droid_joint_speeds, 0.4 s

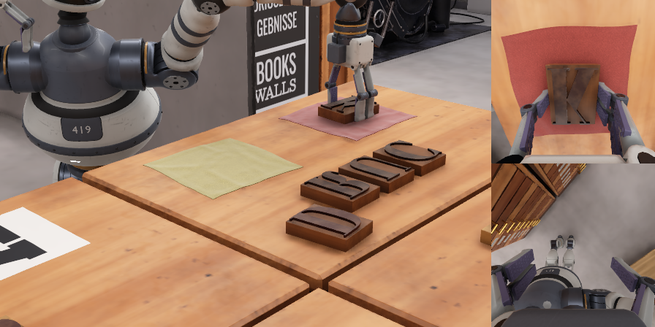R joints 162 31 95 95 -41 -112 77, 280 -115 150, 0 0 -100, 0 -100 0, 120. L joints 158 14 -81 72 41 -87 -131, 297 580 22, 0 0 -100, 77 64 0, 73. Torso joints 384. Camera 1858 372 529, -93 0 -37, 1 100 -2

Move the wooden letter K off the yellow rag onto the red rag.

[0.00, 0.00, 0.00, 0.00, 0.00, 0.00, 0.00, 0.00, 0.00, 0.00, 0.01, 0.02, 0.00, 0.03, -0.01, 0.25, 0.000]
